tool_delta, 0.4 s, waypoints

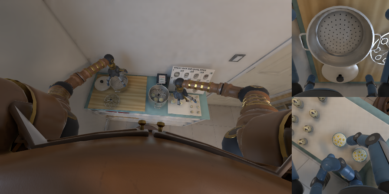R 359 946 370, 30 94 -17, -88 34 32, 96, tips 0 -141 158, 34 0 178, 0 -26 113, -35 0 178. L -309 906 612, 0 100 -1, 67 0 -74, 195, tips 0 124 169, 123 0 170, 0 -124 170, -124 0 170. Base. Camera 1050, 0 92 39, 100 0 0

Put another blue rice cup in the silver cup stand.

R499499526500500500499t500500500i500500500m500500500r500500500 L500500500500500500499t500500500i500500500m500500500r500500500 B500500500
